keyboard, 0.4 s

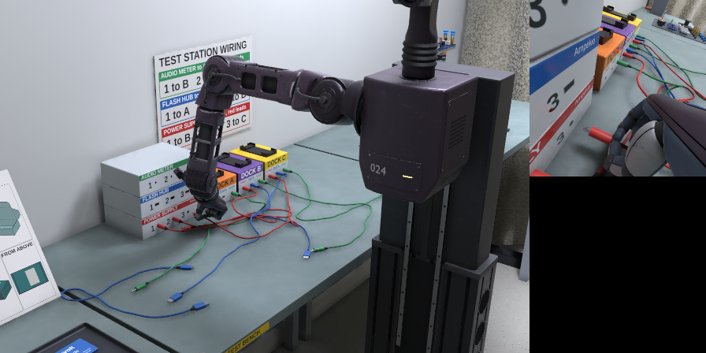R -160 773 1638, -36 91 19, 66 10 74, 0, tips 14 31 91, 16 44 92, 6 38 53, -8 36 47, -19 35 43. Base. Camera 1642, 0 37 93, 100 -1 0

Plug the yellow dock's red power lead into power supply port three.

> a11 f1 w9 k1 l1
